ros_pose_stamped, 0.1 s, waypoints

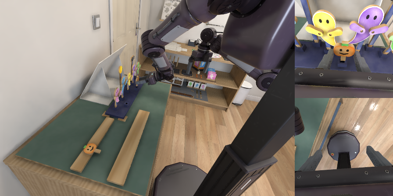R 374 -37 1039, 0 0 -100, 0 -100 0, 110. L 558 259 893, 48 75 -45, 84 -54 0, 50. Base. Camera -296 553 1383, 75 -33 -57, -33 -94 11
right_pose: {position: {x: 0.3743, y: -0.0365, z: 1.0388}, orientation: {x: 1.000, y: 0.000, z: -0.001, w: 0.001}}
right_gripper: {position: 0.1100}
left_pose: {position: {x: 0.5579, y: 0.2594, z: 0.8932}, orientation: {x: -0.748, y: -0.409, z: -0.459, w: 0.249}}
left_gripper: {position: 0.0497}
base: {forward: 0.0000, left: 0.0000, turn_left: 0.000}

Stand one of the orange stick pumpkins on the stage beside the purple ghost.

right_pose: {position: {x: 0.3741, y: -0.0363, z: 1.0389}, orientation: {x: 1.000, y: 0.000, z: -0.001, w: 0.000}}
left_pose: {position: {x: 0.5574, y: 0.2603, z: 0.8922}, orientation: {x: -0.752, y: -0.408, z: -0.455, w: 0.247}}
left_gripper: {position: 0.0399}
base: {forward: 0.0002, left: 0.0000, turn_left: 0.000}
